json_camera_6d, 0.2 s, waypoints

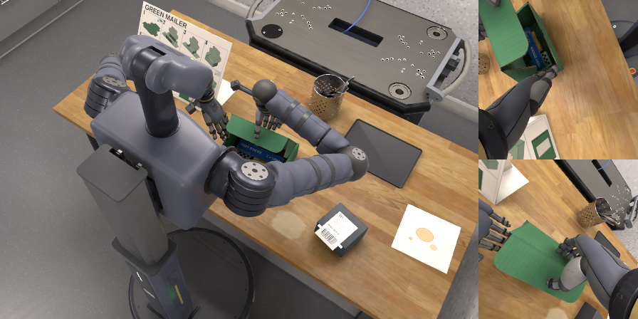R 76 -99 1419, -16 77 62, 46 -50 74, 60, tips 15 9 124, 21 85 125, 4 85 125, -13 85 121, -28 87 109. L -138 -124 1511, -51 31 80, -79 -53 -30, 30, tips 55 -104 74, 27 -144 97, 4 -154 101, -18 -145 98, -40 -123 86. Base. Camera 2063, 0 -55 -83
{"right": {"position": [0.076, -0.099, 1.419], "rotation": [-0.874, -0.401, 0.274, 0.459, -0.497, 0.736], "gripper": 0.060, "thumb": [0.015, 0.009, 0.124], "index": [0.021, 0.085, 0.125], "middle": [0.004, 0.085, 0.125], "ring": [-0.013, 0.085, 0.121], "little": [-0.028, 0.087, 0.109]}, "left": {"position": [-0.138, -0.124, 1.511], "rotation": [-0.327, 0.793, -0.515, -0.795, -0.525, -0.304], "gripper": 0.030, "thumb": [0.055, -0.104, 0.074], "index": [0.027, -0.144, 0.097], "middle": [0.004, -0.154, 0.101], "ring": [-0.018, -0.145, 0.098], "little": [-0.040, -0.123, 0.086]}, "base": [0.000, 0.000, 0.000]}

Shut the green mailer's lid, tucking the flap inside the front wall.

{"right": {"position": [0.065, -0.068, 1.429], "rotation": [-0.873, -0.404, 0.274, 0.486, -0.669, 0.562], "gripper": 0.061, "thumb": [0.015, 0.009, 0.124], "index": [0.021, 0.085, 0.125], "middle": [0.004, 0.085, 0.125], "ring": [-0.013, 0.085, 0.121], "little": [-0.028, 0.087, 0.109]}, "left": {"position": [-0.140, -0.122, 1.514], "rotation": [-0.326, 0.790, -0.520, -0.774, -0.538, -0.333], "gripper": 0.028, "thumb": [0.055, -0.105, 0.074], "index": [0.027, -0.143, 0.097], "middle": [0.004, -0.151, 0.105], "ring": [-0.018, -0.145, 0.097], "little": [-0.040, -0.123, 0.086]}, "base": [0.000, 0.000, 0.000]}
